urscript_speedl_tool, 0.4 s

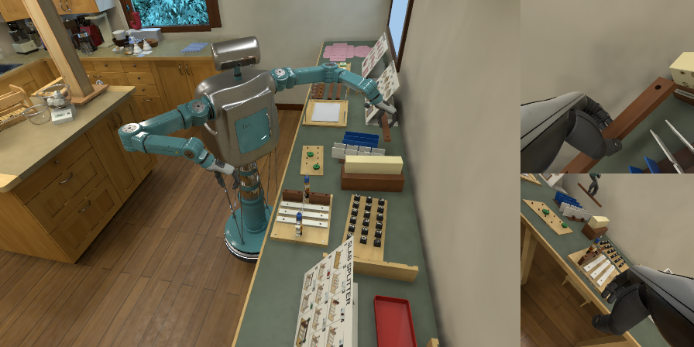R -209 819 942, 0 100 0, 99 0 -13, 33, tips 15 23 124, 22 70 125, 4 71 125. L 568 837 1341, 3 100 -1, -97 3 24, 24, tips 16 -26 125, 21 -65 125, 4 -65 125. Base. Camera 1893, -6 63 77, 100 9 0

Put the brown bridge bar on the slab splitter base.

speedl(in_tool([0.000, 0.000, 0.000, 0.00, 0.00, 0.00]), a=5) # right
rq_move(169) # right
set_thumb([0.000, 0.000, 0.000]) # right
set_index([0.000, 0.000, 0.000]) # right
set_middle([0.000, 0.000, 0.000]) # right
speedl(in_tool([0.085, 0.155, -0.069, 0.00, 0.00, 0.19]), a=5) # left
rq_move(230) # left
set_thumb([0.000, 0.000, 0.000]) # left
set_index([0.000, 0.000, 0.000]) # left
set_middle([0.000, 0.000, 0.000]) # left
set_base([0.000, 0.000, 0.000])
